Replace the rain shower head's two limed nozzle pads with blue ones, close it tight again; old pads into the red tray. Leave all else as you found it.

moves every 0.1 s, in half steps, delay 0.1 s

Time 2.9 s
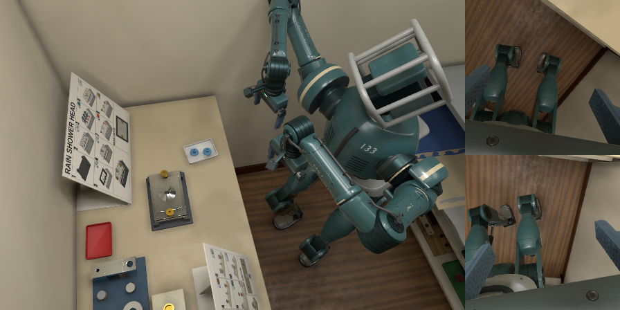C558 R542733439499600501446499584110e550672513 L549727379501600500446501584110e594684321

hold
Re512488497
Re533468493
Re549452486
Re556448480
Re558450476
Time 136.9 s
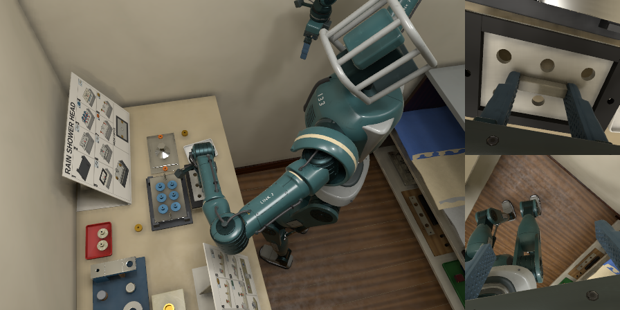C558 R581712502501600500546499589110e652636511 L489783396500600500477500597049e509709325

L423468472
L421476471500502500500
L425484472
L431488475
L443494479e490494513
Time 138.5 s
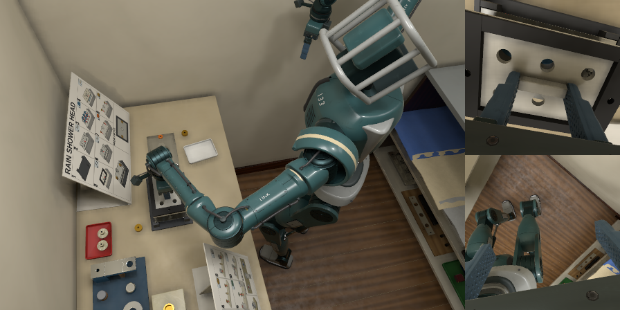C558 R581712502501600500546499589110e652636511 L458775384500600500478500598049e506706328

L500508500
L500510500
L500510500
L500514500
L500498500502500500500
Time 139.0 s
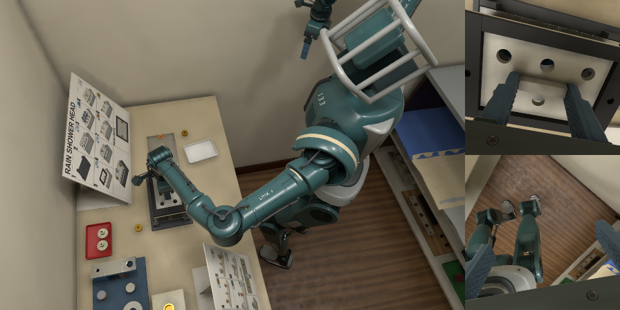C558 R581712502500600500546499589110e652636511 L458776384500600498477502597049e506707329

hold
hold
hold
hold
L500500500
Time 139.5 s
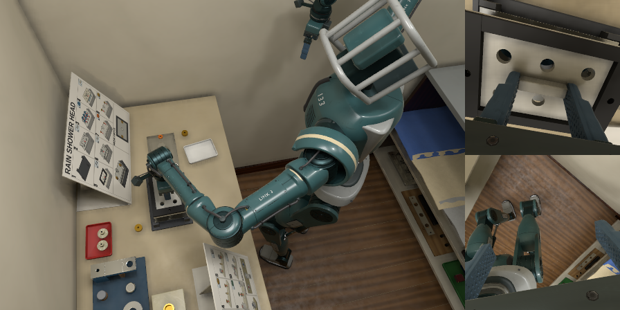C558 R581712502501600500546499589110e652636511 L458776384500600499477501597049e506707329

hold
L500504500502500500500
L502510500
L502512500
L500510500
L500510500
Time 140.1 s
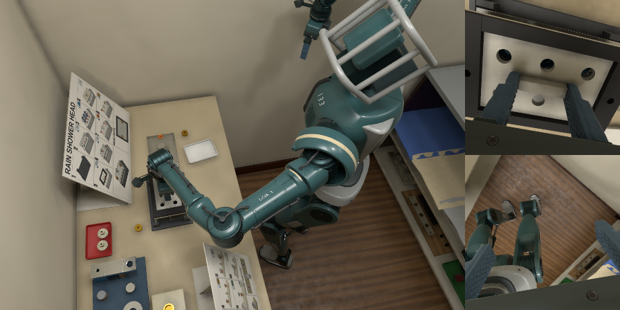C558 R581712502501600500546499589110e652636511 L458778384500600500477500597049e506707329

L500510500
L500510500
L500510500
L500514500
L500500500500500500500
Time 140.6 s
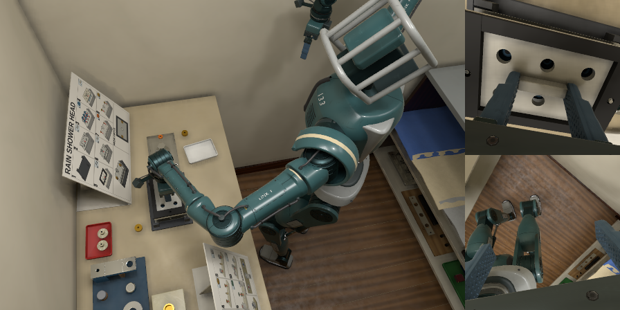C558 R581712502500600500546499589110e652636511 L458780384500600498477502597049e506708330

L500498500504500501500
hold
hold
hold
hold
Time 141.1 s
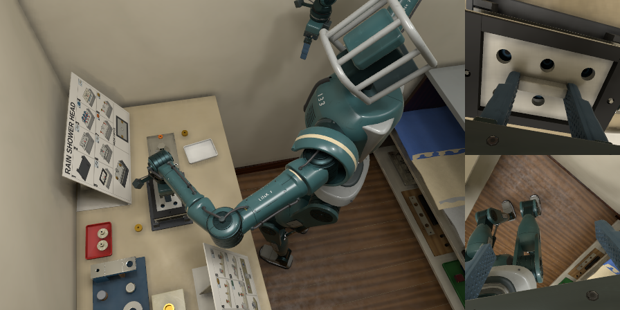C558 R581712502501600500546499589110e652636511 L458780384500600500477500597049e506708329

hold
L500502500
L500506500
L500510500500500498500
L500510500
L500510500
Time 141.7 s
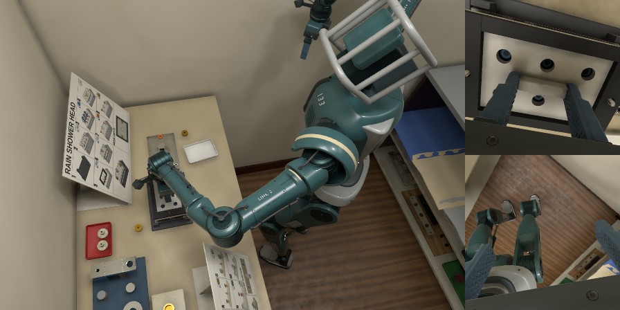C558 R581712502501600500546499589110e652636511 L458781384500600500477500597049e506709329

L500508500
L500508500
L500508500
hold
hold
